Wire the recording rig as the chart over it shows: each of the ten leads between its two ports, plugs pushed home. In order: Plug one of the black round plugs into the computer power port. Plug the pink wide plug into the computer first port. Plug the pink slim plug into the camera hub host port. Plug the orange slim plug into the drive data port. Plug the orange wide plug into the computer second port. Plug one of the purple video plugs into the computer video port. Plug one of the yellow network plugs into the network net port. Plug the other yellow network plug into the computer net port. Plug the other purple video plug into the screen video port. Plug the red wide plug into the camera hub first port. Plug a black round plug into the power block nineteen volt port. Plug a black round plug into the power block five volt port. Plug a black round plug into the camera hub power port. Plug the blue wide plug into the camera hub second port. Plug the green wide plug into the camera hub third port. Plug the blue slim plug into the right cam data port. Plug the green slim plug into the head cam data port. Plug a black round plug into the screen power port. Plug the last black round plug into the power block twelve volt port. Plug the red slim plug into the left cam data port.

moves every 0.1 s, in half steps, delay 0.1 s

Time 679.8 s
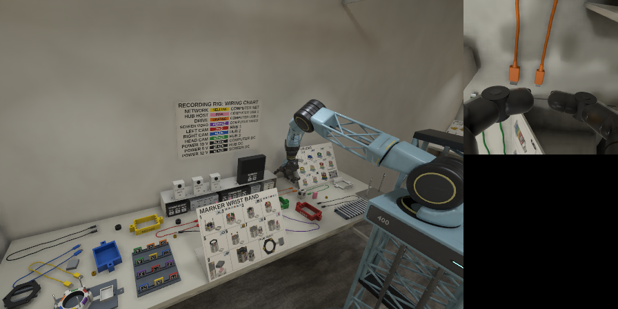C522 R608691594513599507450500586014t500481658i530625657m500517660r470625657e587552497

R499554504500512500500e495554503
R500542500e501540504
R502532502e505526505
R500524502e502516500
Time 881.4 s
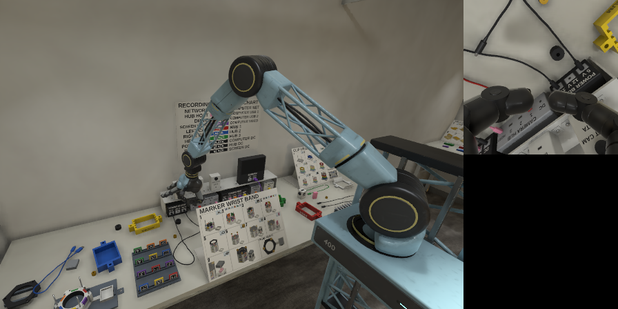C522 R449666486485597519408480533014t500480658i530621660m500518660r470624657e511507424

R553578472502560492500
R552600476502556492500
R545590483499542494500
R522550492501520496500
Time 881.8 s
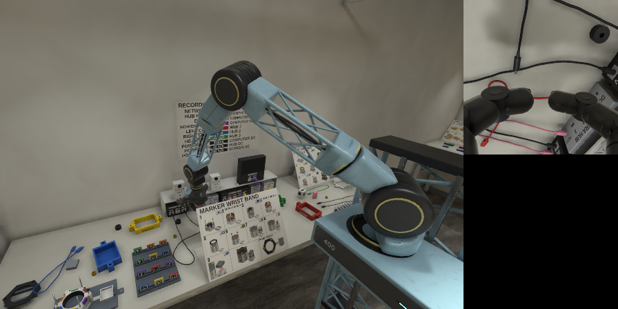C522 R461680481499598522431484571014t500480658i530621660m500518660r470624657e498516412

hold
hold
hold
hold
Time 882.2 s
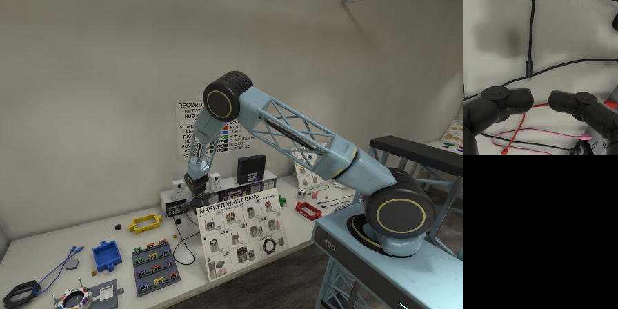C522 R464686480503597522438484577014t500480658i530621660m500518660r470624657e494522410

hold
R502500500
hold
hold
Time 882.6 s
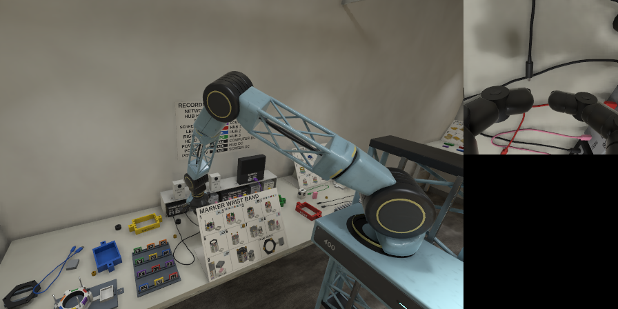C522 R464686480503597522438484577014t500480658i530621660m500518660r470624657e494522410

hold
R498526498498506500500
R497552495498510500500
R495562495500510500500
